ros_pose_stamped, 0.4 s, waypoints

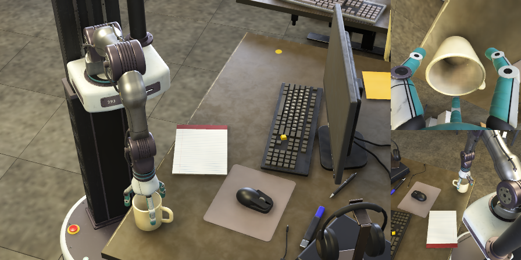R 415 -33 68, 0 0 -100, 61 79 0, 102, tips 0 -59 124, 50 29 124, -50 29 124. Camera 1496 -372 1350, -68 31 -67, 43 90 -2
pose: {position: {x: 0.4145, y: -0.0328, z: 0.0679}, orientation: {x: -0.323, y: -0.946, z: 0.001, w: 0.000}}
gripper: {position: 0.1024}
thumb: {thumb_x: 0.0000, thumb_y: -0.0585, thumb_z: 0.1239}
index: {index_x: 0.0499, index_y: 0.0288, index_z: 0.1242}
middle: {middle_x: -0.0499, middle_y: 0.0288, middle_z: 0.1242}

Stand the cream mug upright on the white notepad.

pose: {position: {x: 0.4143, y: -0.0336, z: 0.0642}, orientation: {x: -0.323, y: -0.946, z: 0.001, w: 0.000}}
gripper: {position: 0.0999}
thumb: {thumb_x: 0.0000, thumb_y: -0.0526, thumb_z: 0.1231}
index: {index_x: 0.0487, index_y: 0.0279, index_z: 0.1227}
middle: {middle_x: -0.0487, middle_y: 0.0279, middle_z: 0.1227}
